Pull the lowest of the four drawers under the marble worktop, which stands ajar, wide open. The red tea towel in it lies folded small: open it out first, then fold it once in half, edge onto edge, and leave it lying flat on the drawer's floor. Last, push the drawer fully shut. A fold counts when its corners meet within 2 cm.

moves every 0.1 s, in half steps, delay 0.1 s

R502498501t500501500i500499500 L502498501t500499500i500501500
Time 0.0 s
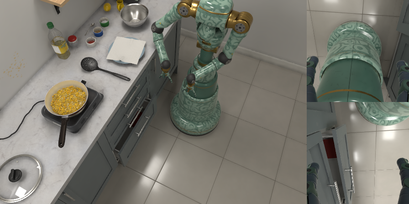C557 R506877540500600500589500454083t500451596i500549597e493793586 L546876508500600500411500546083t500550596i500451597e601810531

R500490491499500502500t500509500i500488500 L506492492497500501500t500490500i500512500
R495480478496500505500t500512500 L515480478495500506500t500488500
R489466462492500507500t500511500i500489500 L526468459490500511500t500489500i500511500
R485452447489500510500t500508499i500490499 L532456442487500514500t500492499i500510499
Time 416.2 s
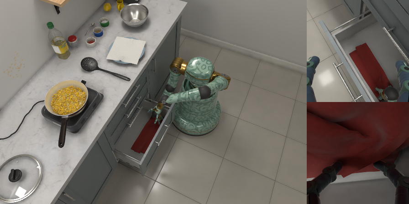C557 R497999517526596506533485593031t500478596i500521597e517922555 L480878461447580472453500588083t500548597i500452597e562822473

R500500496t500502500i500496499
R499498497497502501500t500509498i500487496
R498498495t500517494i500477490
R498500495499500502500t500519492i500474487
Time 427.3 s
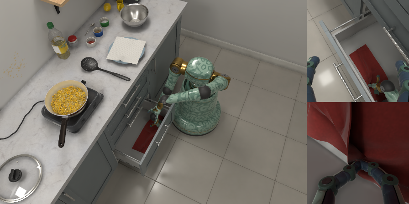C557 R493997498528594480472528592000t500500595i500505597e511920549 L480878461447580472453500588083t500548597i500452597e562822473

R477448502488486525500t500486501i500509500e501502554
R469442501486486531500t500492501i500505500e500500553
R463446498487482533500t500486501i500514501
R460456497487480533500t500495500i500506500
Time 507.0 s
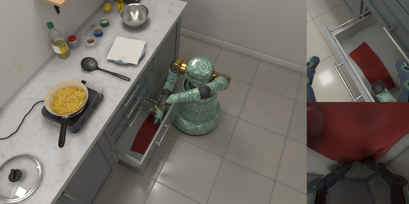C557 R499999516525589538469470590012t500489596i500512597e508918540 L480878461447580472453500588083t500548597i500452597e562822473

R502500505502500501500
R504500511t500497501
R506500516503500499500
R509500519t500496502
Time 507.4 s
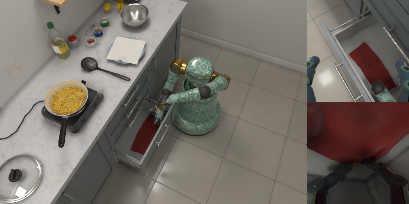C557 R499999517525589539469470590011t500490595i500512597e509918542 L480878461447580472453500588083t500548597i500452597e562823473

R509498519503500499500t500495502
R509498519504500500500
R509500519505500498500t500494502
R507500519
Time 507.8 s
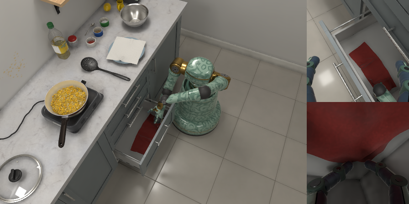C557 R501999520526588541469468589012t500489596i500512597e509919545 L480878461447580472453500588083t500548597i500452597e562823473

R508500517
R507500514503500499500t500494502
hold
hold
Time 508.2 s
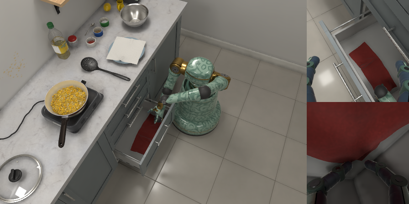C557 R501999523527587542468467589013t500488596i500512597e510919547 L480878461447580472453500588083t500548597i500452597e562823473

R503502504t500494503
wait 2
R503502508501498498500
R501502512502496496500t500493502
R499502513502494496500t500492502 L502498501
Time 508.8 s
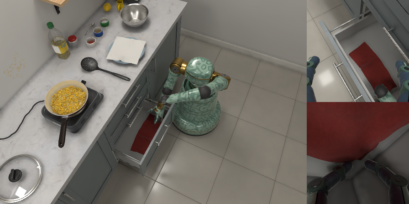C557 R501999523528586543466467588013t500489596i500512597e509919547 L480878461447580472453500588083t500548597i500452597e562823473

R498502514500492496500
R497504516501490494500
R497504516503492495500
R498504514502492496500
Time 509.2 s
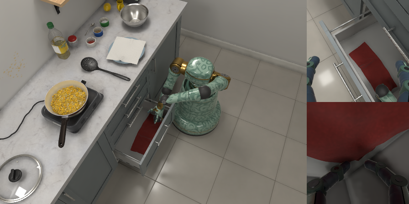C557 R500999525529585545460469586015t500486596i500512597e509919546 L480878461447580472453500588083t500548597i500452597e562823473

R498504514502494496500t500495502
hold
Rt500496502
hold
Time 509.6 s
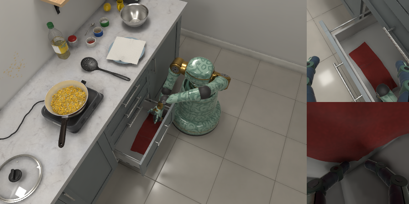C557 R500999526529584545457469585014t500487597i500512597e508919546 L480878461447580472453500588083t500548597i500452597e562823473

Rt500497502
hold
R502500505
R501496503
R502488501500498500500
R501478498496496500500t500496501i500501500
R493466492488492501500t500500499e488498541
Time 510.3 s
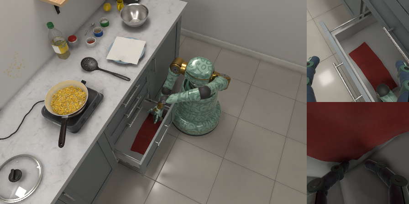C557 R500998526529584545456470584018t500484598i500512597e508919550 L480878461447580472453500588083t500548597i500452597e562823473

R485460491481486502500i500503500e482496547
R476460484476482504500t500501498
R469464477474482508500t500498499i500504500
R461468475473480510500
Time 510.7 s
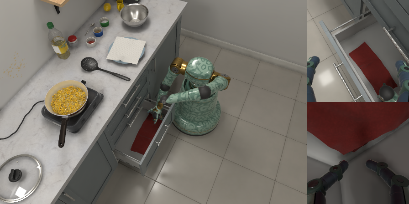C557 R496990522522591535447481583019t500484597i500515597e504918559 L480878461447580472453500588083t500548597i500452597e562823473

R454472476473478510500t500496500i500504500
R454480476474478512500
R456488475476480513500t500497500i500503500
R464492479478480509500
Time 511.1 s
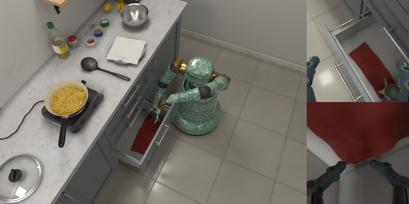C557 R486986517510598519436492576027t500480597i500518597e500916562 L480878461447580472453500588083t500548597i500452597e562823473

R473496483481482507500
R487498490489490504500
hold
hold
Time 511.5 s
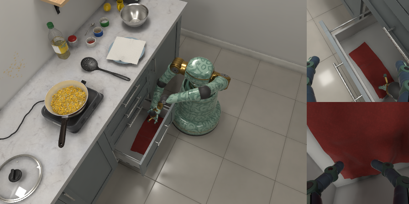C557 R481985513505599509429497570030t500479597i500520597e499915563 L480878461447580472453500588083t500548597i500452597e562823473

hold
R515504509511502496500t500504499i500495499
R534510518522502491500t500508498i500488497
R543516522527504489500t500502499i500497499
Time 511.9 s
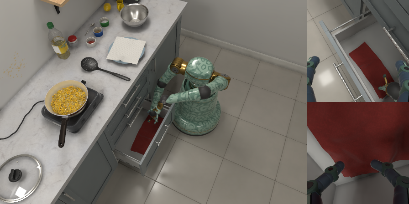C557 R484987515508598517429494570023t500482596i500516596e500916561 L480878461447580472453500588083t500548597i500452597e562823473

R547520522529506489500t500506499i500491498
R549526523531506490500t500499501i500501501
R546530524531504490500t500504500i500494499
R542530524528502493500t500502501i500501502
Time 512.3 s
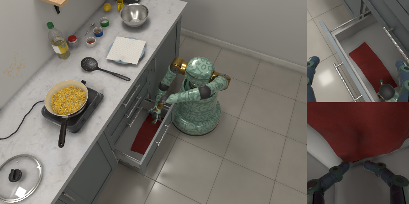C557 R494992521517591538431483570015t500485596i500511595e504918554 L480878461447580472453500588083t500548597i500452597e562823473

R535528523523502493500t500503500i500497500
R524526516516502494500t500507497i500490496
R512522508511500496500t500502500i500497500
R505516504t500499501i500503501
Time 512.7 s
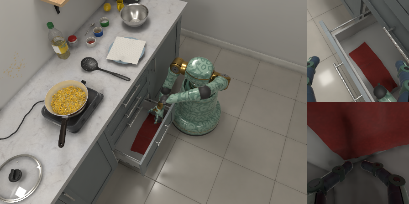C557 R499998524521584550431477568003t500491594i500505594e507919546 L480878461447580472453500588083t500548597i500452597e562823473

R501510503i500507503
R502504501
R502502501
R503500504
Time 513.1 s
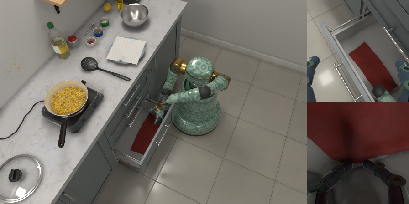C557 R500999524521584550430477568011t500489596i500511597e508918543 L480878461447580472453500588083t500548597i500452597e562823473

R503500508
R503500512t500498501
R505498513
R505498513t500497502
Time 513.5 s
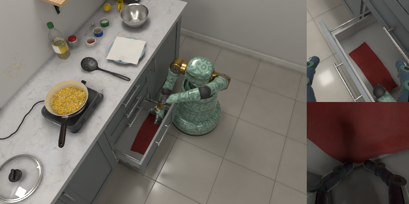C557 R500999526521584550430477568011t500490595i500511597e508919545 L480878461447580472453500588083t500548597i500452597e562823473

R506500511t500497502
R505500509t500496502
hold
R502496505
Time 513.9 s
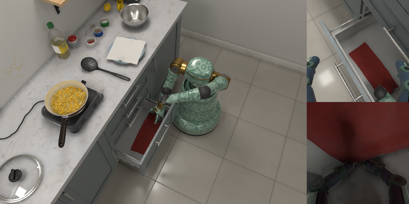C557 R501999527521584550431477568010t500490596i500511597e508919547 L480878461447580472453500588083t500548597i500452597e562823473

R501492503t500495502
R498484499
R497476496t500496500i500502500
R492466494493500501500t500500499
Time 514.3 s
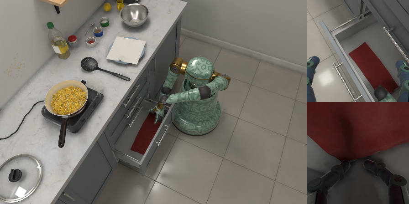C557 R500997527521584550430476568016t500485598i500512597e507919550 L480878461447580472453500588083t500548597i500452597e562823473

R483460490485500504500t500499499i500504500
R471460482477498507500t500500499i500503500
R464464474474496508500t500497500i500504500e475490530
R458468472472496509500t500498500e474488523
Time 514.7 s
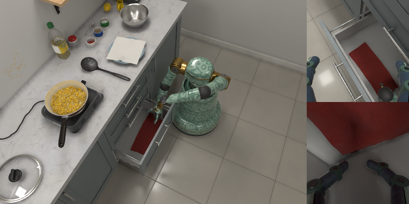C557 R494990523517591537430484570020t500484597i500515597e504918559 L480878461447580472453500588083t500548597i500452597e562823473

R456472471470496508500t500496500i500504500
R459480470471494511500
R463488470474494512500t500497500i500503500
R470492475480498510500
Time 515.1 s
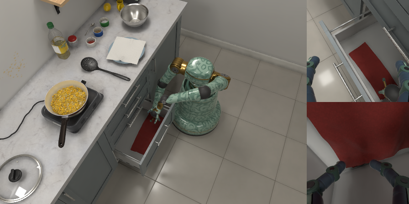C557 R485986516509598517428494569028t500480597i500519597e500916562 L480878461447580472453500588083t500548597i500452597e562823473

R477496478482500509500
R488498488
R497498496
hold
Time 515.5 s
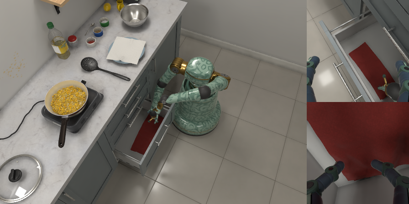C557 R482985512505599510428497570030t500479597i500520597e500916562 L480878461447580472453500588083t500548597i500452597e562823473

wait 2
Re523512493
Re541518488
Re544518485
Re539514483
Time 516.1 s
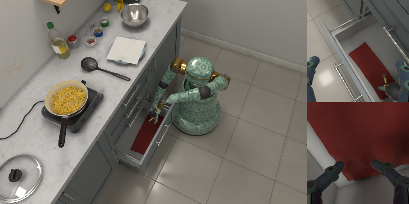C557 R482985512505599510428497570030t500479597i500520597e506919561 L480878461447580472453500588083t500548597i500452597e562823473

hold
hold
R500496500t500502500i500498500 L506498501
R499492497497498501500t500504499i500495499 L523496493499502502500
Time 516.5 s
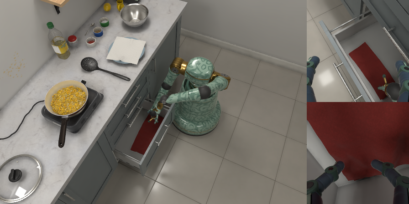C557 R482985513505599510428497570030t500479597i500520597e509920560 L480878461447580472453500588083t500548597i500452597e563822473

R501484494495498502500t500509498i500488497 L545496488498504504500
R502478490494498504500t500503499i500496499 L568496481498504504500
R501474489494496504500t500507498i500490497 L584494477498506504500e576484461
R499472488494494504500t500497501i500504501 L589494475498506504500e590500449
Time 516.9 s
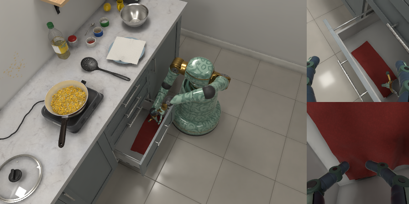C557 R482982511503600506427498568016t500486595i500512595e509920562 L491878458445579473456500590083t500548597i500452597e575817468

R500472487493496506500 L589494475498506504500e594510451
R501472487491496505500i500506502 L589494475498506504500e597518457
R501472487492496503500 L589494475498508504500e600522465
R500470487494496504500 L589494475497508505500e602522475
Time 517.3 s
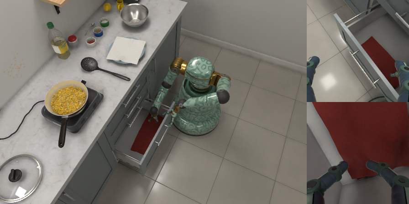C557 R482976508500600501425500566021t500483596i500515596e509920563 L510877453441577474460500592083t500548597i500452597e596820459

R499470488494496504500 L588492477497506505500e603528482
R501472489492494503500 L588494477498506504500e604532491
R501472487491494505500 L589494475498506504500e602540499
R501468485493494506500 L589494475498506504500e605546507
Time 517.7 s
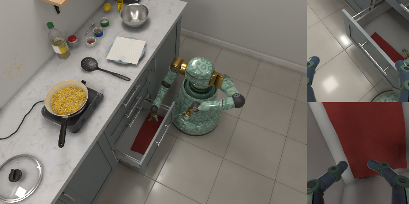C557 R482970505497600495422501563022t500483596i500516597e509919564 L529875447437574476465500594083t500548597i500452597e620827457

R500458482493494506500 L584496476498506504500
R497436470492492507500 L566496482499506502500
R495416458494488508500 L542496491499504502500
R495406454495486511500 L520498496
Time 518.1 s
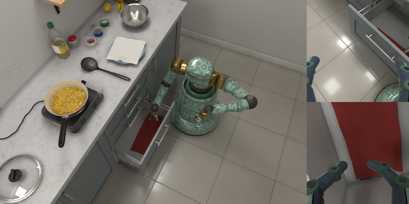C557 R481959499493599489419500558022t500483596i500516597e506919562 L545874443434572479469500595083t500548597i500452597e636834461

R496402452495486511500
R496402452497486512500
R500406449499486513500
R517424440500490518500
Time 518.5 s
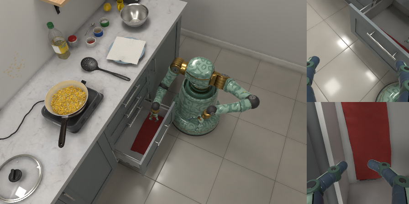C557 R480938488485598485413494549022t500483596i500516597e501916550 L546875443434572479469500595083t500548597i500452597e637834461

R538446427505492522500
R556468418509496528500
R566486416510498531500
R570500418510498531500e534478414
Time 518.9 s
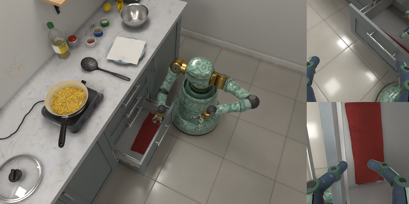C557 R489928472468594489414476544022t500483596i500516597e504913532 L546875443434572479469500595083t500548597i500452597e636834461

R566514421511500529500e538476419
R546542435509500524500
R524564454505498518500
R506560474502498510500
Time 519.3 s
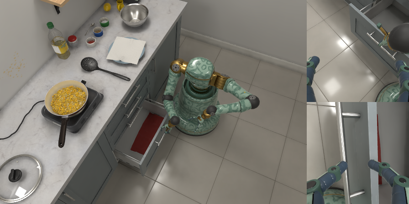C557 R501934456450587495420456541022t500483596i500516597e512910519 L546875442434572479469500595083t500548597i500452597e637835461

R494544489500500504500
R486534496
R480530500500500500500
R481526502
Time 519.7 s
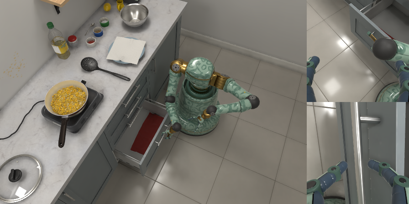C557 R499944453447585496422453541022t500483596i500516597e513910518 L546875443434572479469500595083t500548597i500452597e637835461

R486522502
R491512500
R497502501
hold
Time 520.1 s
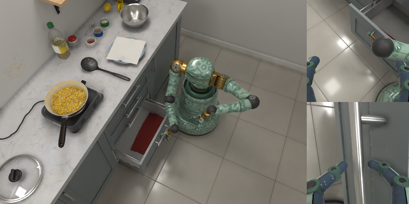C557 R497948453447585496422453541022t500483596i500516597e513909518 L546875443434572479469500595083t500548597i500452597e637835461

hold
R499498502
hold
hold
R497498501 L498498504
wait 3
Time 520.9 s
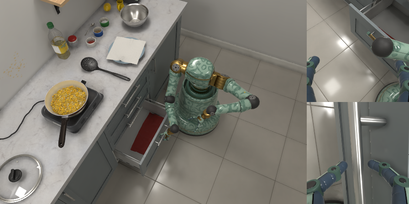C557 R497948453447585496422453541022t500483596i500516597e512909518 L546875443434572479469500595083t500548597i500452597e636834461

R501498503
L499498502
Re512500499
hold
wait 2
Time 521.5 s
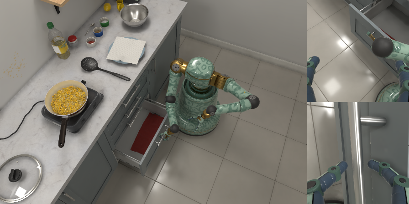C557 R497948453447585496422453541022t500483596i500516597e514910518 L546875443434572479469500595083t500548597i500452597e636834461

hold
R481498511
R461498522
R445498532
R434500537t500502500i500504501
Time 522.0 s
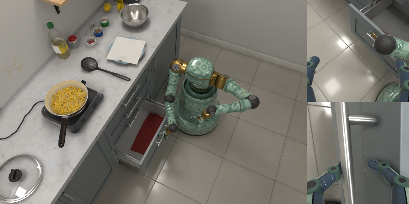C557 R492948456447585495421453541020t500480597i500510595e510911522 L546875443434572479469500595083t500548597i500452597e636834461

R425502542t500506499i500509502
R426500540t500506499i500510502
R427500539t500506499i500510502 L501498503
R428498541i500510502e457494531
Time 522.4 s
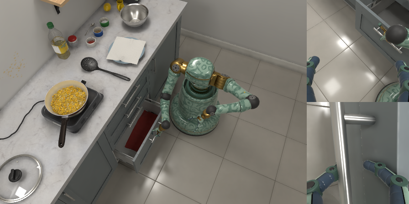C557 R477949463447585496422453541019t500481597i500511596e502912530 L546875443434572479469500595083t500548597i500452597e636834461

R428498541t500505499i500511502
R426498540t500505499i500511502
R429498539i500511502
R429498539i500511501
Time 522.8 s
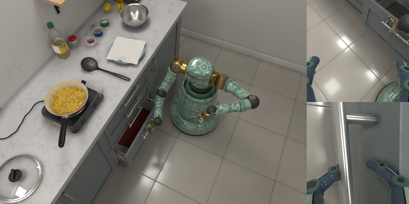C557 R462949471447585496422453541020t500483597i500514597e495910536 L546874443434572479469500595083t500548597i500452597e636834461

R436498536i500511501
R445498532
R458496524
R466496520i500509500
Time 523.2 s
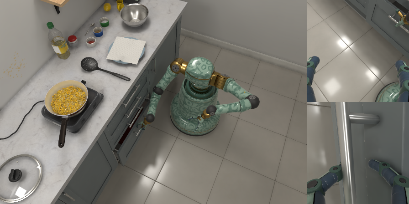C557 R450949478447585496422453541021t500485596i500517597e490909541 L546874443434572479469500595083t500548597i500452597e636834461

R470498517502500501500t500501499
R472498518i500508500
R473496516
R476496513t500501500
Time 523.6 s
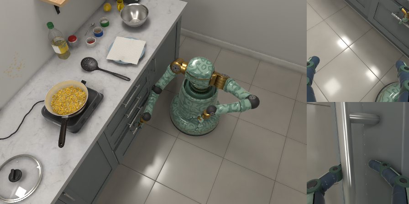C557 R444949481447585496422453540021t500485596i500517597e488908542 L546874443434572479469500595083t500548597i500452597e636834461

R487496509t500500501
R496498505t500499500i500501500
Rt500504499i500495499
Rt500510497i500487496
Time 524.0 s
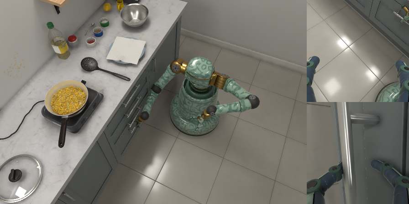C557 R442948482447585496422452540024t500484596i500518597e487907542 L546874443434572479469500595083t500548597i500452597e636834461

R502500501t500512496i500485495
R513492495499500497500t500507497i500492497
R528480493t500498500i500505502e498500499
R538462494498500499500t500491501i500515504
